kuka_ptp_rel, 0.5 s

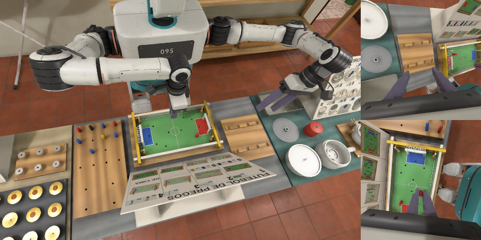R joints 120 15 -97 111 -62 82 2, 323 -7 97, 0 -1 -100, -100 0 0, 12. L joints 99 78 -74 100 115 -105 30, 390 363 139, 0 -34 -94, 0 -94 34, 76. Torso joints 255. Base. Camera 672 -116 747, -43 18 -89, 23 97 8

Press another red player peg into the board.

R: PTP_REL {A1 -2.20, A2 -15.46, A3 -1.33, A4 -12.34, A5 -0.98, A6 -2.84, A7 2.27}
R: GRIP(0.3)
L: PTP_REL {A1 0.10, A2 -0.12, A3 0.05, A4 -0.03, A5 0.02, A6 -0.12, A7 0.14}
